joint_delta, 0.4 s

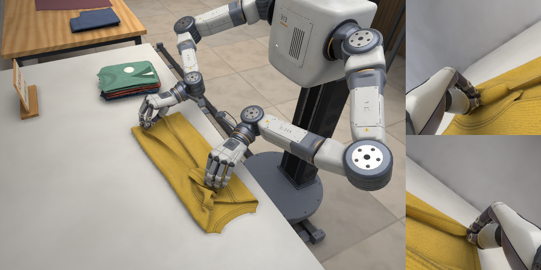R joints 64 33 -92 105 -13 -66 94, 638 -62 35, 61 7 -79, 78 8 62, 0, tips 13 38 125, 20 49 125, 4 51 125, -12 47 122, -28 49 109. L joints 57 51 -87 123 -11 -98 101, 551 253 37, 51 26 -82, -73 -37 -57, 0, tips 14 -38 125, 21 -50 126, 5 -49 126, -12 -47 122, -28 -49 109. Torso joints 615. Base. Camera 794 717 685, -32 -67 -67, -90 43 0

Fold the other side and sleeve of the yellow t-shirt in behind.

Rt505526489i499487495m500494497r500500500l500500500 L502504502491502522497501t503475490i498513495m500507497r500500500l500499500
